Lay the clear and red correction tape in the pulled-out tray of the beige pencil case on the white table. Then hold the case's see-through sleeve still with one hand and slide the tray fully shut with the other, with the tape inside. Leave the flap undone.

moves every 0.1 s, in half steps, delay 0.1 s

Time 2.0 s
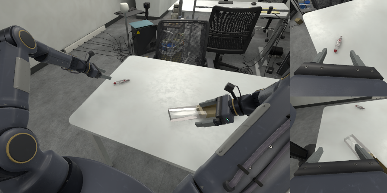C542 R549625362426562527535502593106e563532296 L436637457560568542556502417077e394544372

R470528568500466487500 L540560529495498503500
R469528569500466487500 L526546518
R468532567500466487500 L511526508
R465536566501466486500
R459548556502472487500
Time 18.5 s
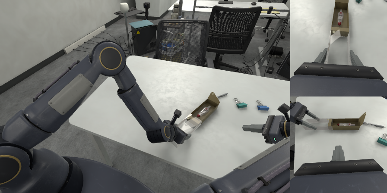C542 R600640351442564551566500575000e579555288 L538657362555568548566500425070e469550353

L489488506500516500500
L484490508502524499500
L482492512502530499500
L482494512499534498500
L480496513499536498500
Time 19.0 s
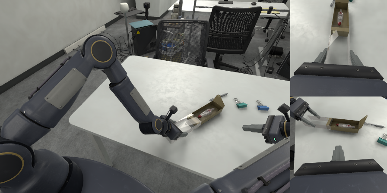C542 R600640351442564551566500575000e579555288 L535655364563568536549500413070e461549359

L479498511500534500500
L477498512500534500500
L479496511501534497500
L477498512501534497500
L477498512500534500500
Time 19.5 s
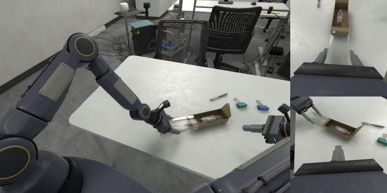C542 R600640351442564551566500575000e579555288 L530655367572568514519500402070e444552370

R496508500 L477498512500534500500
R491524505 L478498510499534498500
R489542508499502498500 L476502510499534498500
R485554510 L477504512499530498500
R484552508 L482504509499524498500
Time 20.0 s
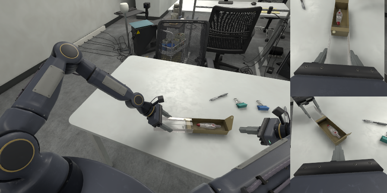C542 R598646353443564551567500574000e580558289 L524655371572569491487500401070e425562379

R486544508 L488506507502518499500
R491528505 L492506502502510499500
R495510503
hold
hold
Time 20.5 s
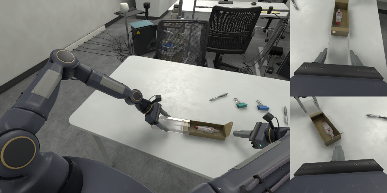C542 R596655354443564551567500574000e580565291 L522657372571568483476500403070e418569381

R499498498
hold
R497498499498500501500
R497498499 L498500501500500500500
hold
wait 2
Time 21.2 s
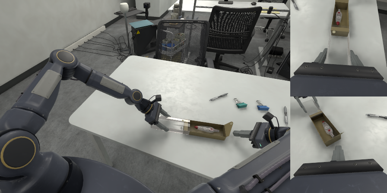C542 R596655354443564551567501574000e580565292 L522657372571568483476500403070e418570381

R482504505
R467512511502500499500
R462510513
R463506511
R462502509e488484516
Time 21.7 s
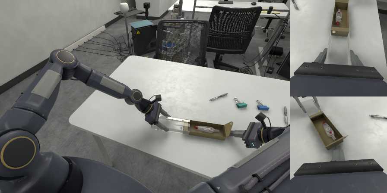C542 R590657357443564551567500574000e580564293 L522657372571568483476500403070e418570381

R457500509e488482516
R443498512
R431496514
R424496515
R423496516
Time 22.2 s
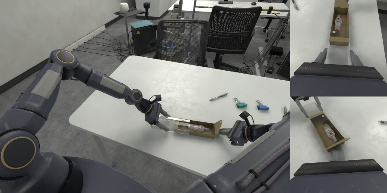C542 R576657360443564551567500574000e577558295 L522657372571568483476500403070e418570381

R423498516500498500500
R424498515
R431498514
R436498511
R453498509
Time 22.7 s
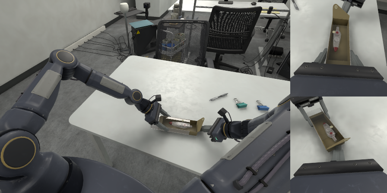C542 R557657365443564551566500575000e573552298 L522657372571568483476500403070e418570381

R471498504
R478496505 L499500498
R481498503
R488498502
hold
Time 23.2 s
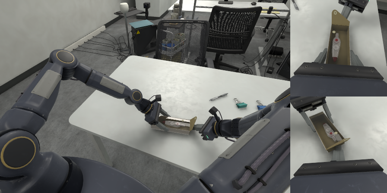C542 R550657367443564551567500575000e572551300 L522657372571568483476500403070e418570381

hold
hold
R517494493 L501500497500500500535
R538488487500500500527
R558468473
R564448463500500500540 L499498498
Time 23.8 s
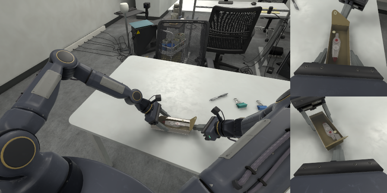C542 R554656366443564551567500575000e572551299 L522657372571568483476500403072e418569381

R565434456500500500540 L496482500
R557434458500500500540 L493466499
R543446466500500500540 L489444501e484460495
R526464477500500500540 L483428498e473448492
R511482487500500500526 L467424493
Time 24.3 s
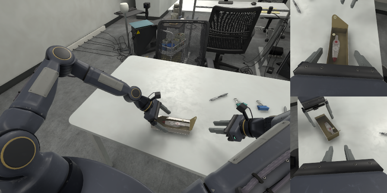C542 R569642356443564551567500575044e572540290 L521651372571568483476500403105e416564380

L452428482
R497498499 L445438477
L448452478
L458464481
L473476487
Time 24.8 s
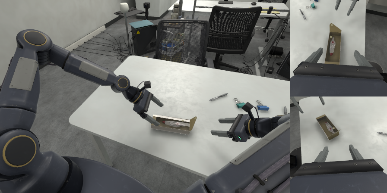C542 R571640354443564551567500575070e572539289 L510633369571568483477500403105e404548376

L486488494
L494496497
hold
R499498498
hold
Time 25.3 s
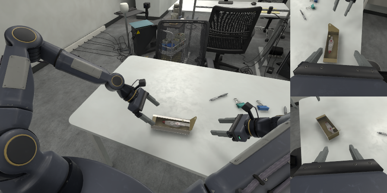C542 R571640354443564551567500575070e572539289 L506630367571568483476500403105e400546374

hold
hold
R499498498
hold
hold
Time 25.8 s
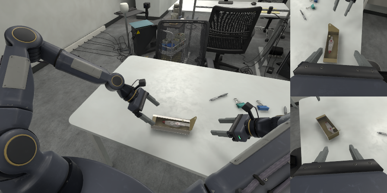C542 R571640354443564551567500575070e572539289 L506630367571568483476500403105e400546374

done
